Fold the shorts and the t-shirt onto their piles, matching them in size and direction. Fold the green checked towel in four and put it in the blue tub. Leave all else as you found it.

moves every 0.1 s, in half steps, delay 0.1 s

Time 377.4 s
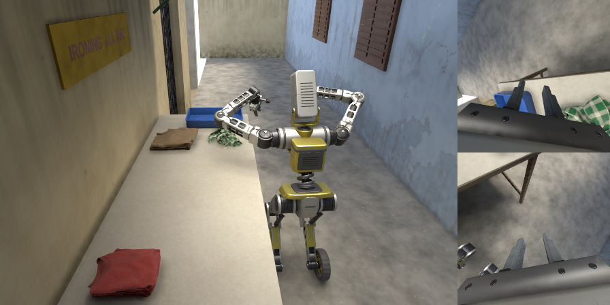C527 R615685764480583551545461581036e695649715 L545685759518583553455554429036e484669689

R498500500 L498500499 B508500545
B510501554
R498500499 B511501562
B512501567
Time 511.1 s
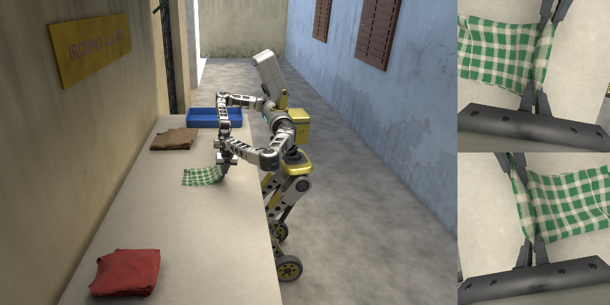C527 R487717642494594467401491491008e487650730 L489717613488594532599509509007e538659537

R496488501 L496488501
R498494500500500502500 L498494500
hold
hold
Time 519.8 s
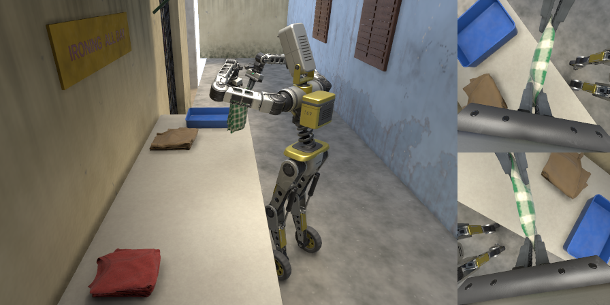C527 R534640743463593495439479577008e625600771 L511640725513593535561520424007e482610644

B496500422
B496501424
B496501426
B496500429
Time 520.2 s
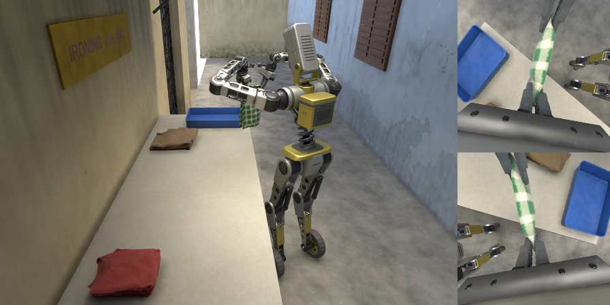C527 R556641756463593504459479589008e651600761 L530640744521593531541520411007e482610672

B496500433
B497500438
B497500443
R498500500 B497500447
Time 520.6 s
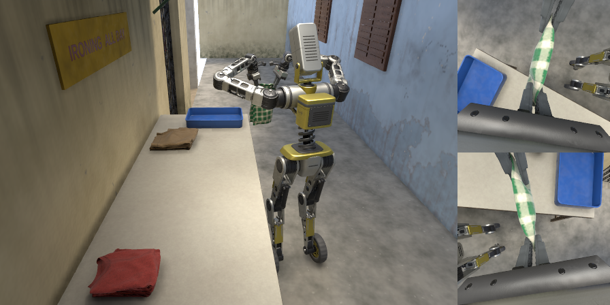C527 R575640762464593511476479595008e666600752 L548640755527593527525520405007e486610690

B497500452
L498498499 B498500457
B498500463
R498500500 L498500500 B498500470
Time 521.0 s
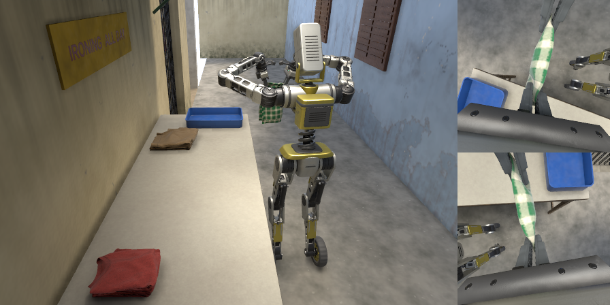C527 R593640765466593517492479598008e682600739 L564640762531593522509520402007e494610709

B499500476
B499500482
R498500500 L498500500 B499500488
hold
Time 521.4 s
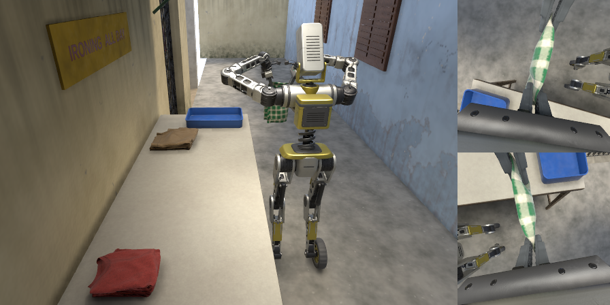C527 R601641765468593519499479598008e687600734 L572640765532593520502520402007e497610715

B503500499
B508500500
B515500500
L500502502 B521500500
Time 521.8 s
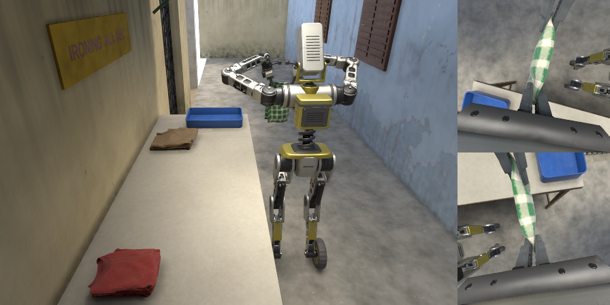C527 R601640767468593519499479598008e687600737 L572640767532593520501520402007e497610719

B527500500
B533500500
B540500500
B545500500
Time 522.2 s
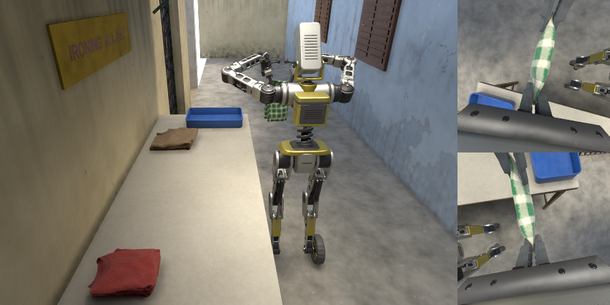C527 R601640780468593519499479598008e687600752 L572640780532593520501521402007e497610733

B549500500
B553500501
B558500501
B562500500
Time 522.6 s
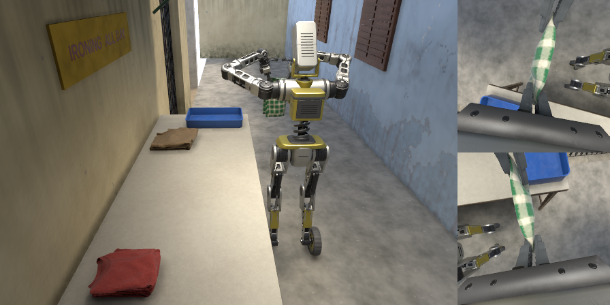C527 R600640799468593519499479598008e686600769 L571640799532593520502520402007e497610750

B565500500
B567500500
B569500500
B570500500
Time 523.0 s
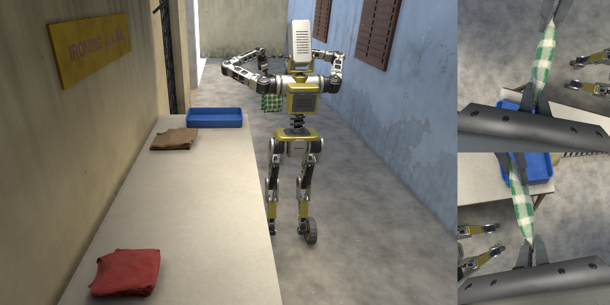C527 R600640832468593519499479598008e686600805 L571640832532593520502520402007e496610786

B571500500
B571500500
B571500501
B570500501
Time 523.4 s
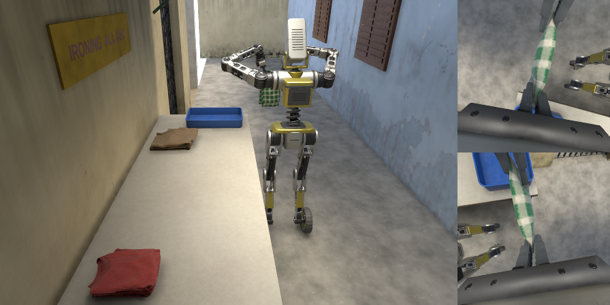C527 R599640864468593519499479598008e685600837 L570640863532593520502520402007e495610818

B568500500
B566500500
B563500500
B560500500
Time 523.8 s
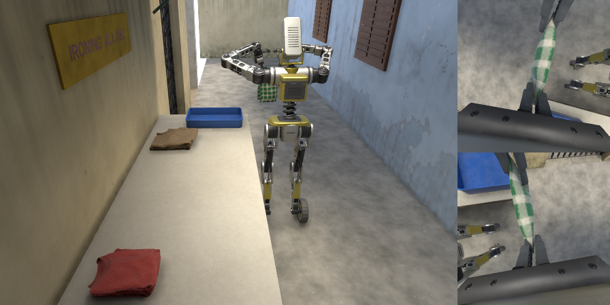C527 R599640894468593519499479598008e685600866 L570640893532593520502520402007e495610847

B556500500
B551500500
B547501500
B542501501
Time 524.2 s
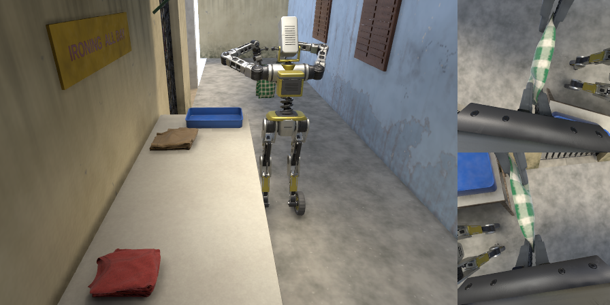C527 R598641918468593519499479598008e684600890 L569640918532593520502520402007e494610871

B536500501
B530499500
B524500500
B518500500
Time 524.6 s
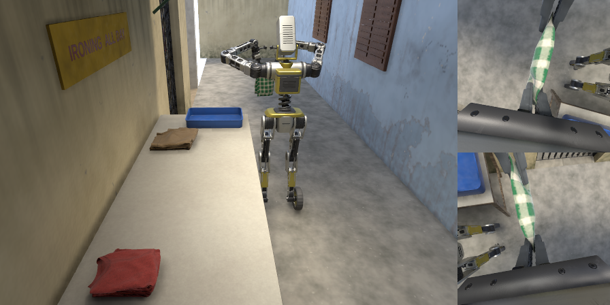C527 R598641932468593519499480598008e684600901 L569640932532593520502520402007e494610882

B512500500
hold
B501500504
B501500513
